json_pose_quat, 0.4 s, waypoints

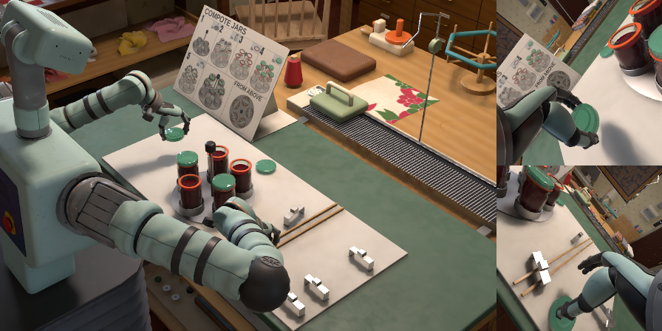R 402 -240 79, 1 1 -100, 98 19 1, 72, tips 12 -3 104, 18 82 105, 3 82 105. L 519 277 92, 0 1 -100, -99 16 0, 52, tips 13 -7 104, 18 -71 105, 4 -73 105. Base. Camera -345 -1130 1195, 50 62 -60, 77 -63 -1
{"right": {"position": [0.402, -0.240, 0.079], "rotation": [0.000, -0.638, -0.770, -0.005], "gripper": 0.072, "thumb": [0.012, -0.003, 0.104], "index": [0.018, 0.082, 0.105], "middle": [0.003, 0.082, 0.105]}, "left": {"position": [0.519, 0.277, 0.092], "rotation": [0.003, -0.647, 0.762, 0.002], "gripper": 0.052, "thumb": [0.013, -0.007, 0.104], "index": [0.018, -0.071, 0.105], "middle": [0.004, -0.073, 0.105]}, "base": [0.000, 0.000, 0.000]}

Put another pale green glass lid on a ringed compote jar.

{"right": {"position": [0.390, -0.275, 0.062], "rotation": [0.001, -0.675, -0.738, -0.001], "thumb": [0.013, -0.004, 0.104]}, "left": {"position": [0.537, 0.162, 0.140], "rotation": [-0.002, -0.538, 0.843, 0.000], "gripper": 0.037, "thumb": [0.014, -0.025, 0.102], "index": [0.018, -0.061, 0.104], "middle": [0.004, -0.066, 0.104]}}
